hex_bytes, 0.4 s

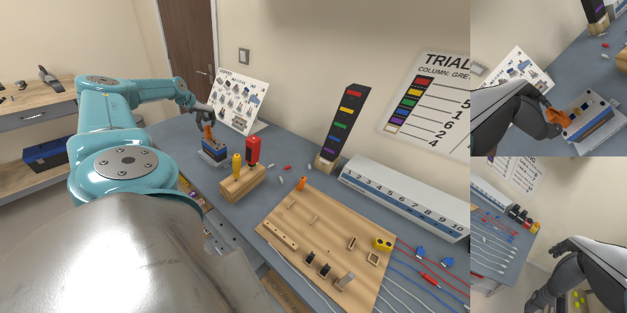R 501 177 -319, 0 100 0, 87 0 49, 96, tips 15 -12 123, 21 106 124, 4 106 125. L -125 423 703, 1 100 1, -74 2 -67, 23, tips 15 -20 124, 15 -73 125, 6 -45 71. Base. Head 61 40. Camera 582, 0 65 76, 100 0 0

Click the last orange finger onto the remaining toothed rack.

8008008008008008000008008008008008008008008008008A4775610800800800C09800800800800800800800802811800800800800800
